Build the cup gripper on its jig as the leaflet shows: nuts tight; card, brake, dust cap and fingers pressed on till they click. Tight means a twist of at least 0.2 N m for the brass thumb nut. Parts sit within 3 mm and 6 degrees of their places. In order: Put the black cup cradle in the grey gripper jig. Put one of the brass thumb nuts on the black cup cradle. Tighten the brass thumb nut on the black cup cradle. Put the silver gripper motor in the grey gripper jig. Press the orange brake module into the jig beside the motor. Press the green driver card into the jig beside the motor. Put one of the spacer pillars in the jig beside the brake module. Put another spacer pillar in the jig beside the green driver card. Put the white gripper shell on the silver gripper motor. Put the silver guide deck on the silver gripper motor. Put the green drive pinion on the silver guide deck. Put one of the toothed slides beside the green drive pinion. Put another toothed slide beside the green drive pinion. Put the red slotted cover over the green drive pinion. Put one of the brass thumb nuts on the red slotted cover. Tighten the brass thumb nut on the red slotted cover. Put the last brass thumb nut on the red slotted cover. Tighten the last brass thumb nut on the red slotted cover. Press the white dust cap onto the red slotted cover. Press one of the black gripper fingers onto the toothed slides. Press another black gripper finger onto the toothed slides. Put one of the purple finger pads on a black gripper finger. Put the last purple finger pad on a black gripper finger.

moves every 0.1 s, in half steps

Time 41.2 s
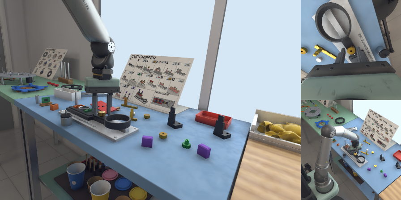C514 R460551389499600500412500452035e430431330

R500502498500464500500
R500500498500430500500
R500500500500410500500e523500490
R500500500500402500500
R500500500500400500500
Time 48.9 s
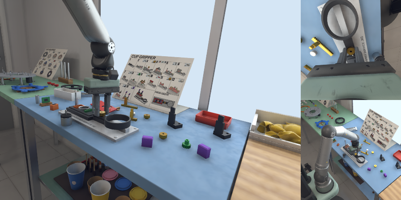C514 R460551389499600500426499433025e430431330

R500500500
hold
hold
R500500500498502500510
R500500500498502500509
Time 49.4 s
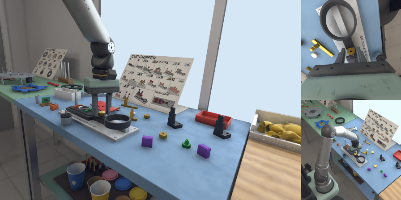C514 R460551389499600499422499437035e430431330

R500500500500500500500
hold
hold
hold
R498480500
R490460497500500500519
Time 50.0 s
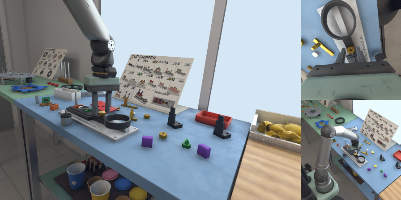C514 R460548389499600500422499437036e430431329

R471444492500498500500
R447438486500494500500
R427446480500492498500
R418468477500492498500
R423504480500494500500
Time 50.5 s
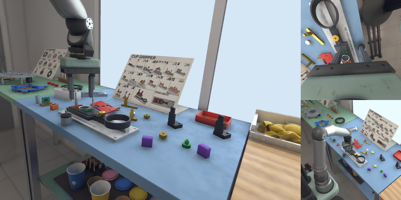C514 R444536384500600500426501433053e421425315

R433530480500494502500
R449534488
R465528491500496500500
R480518494
R492508497
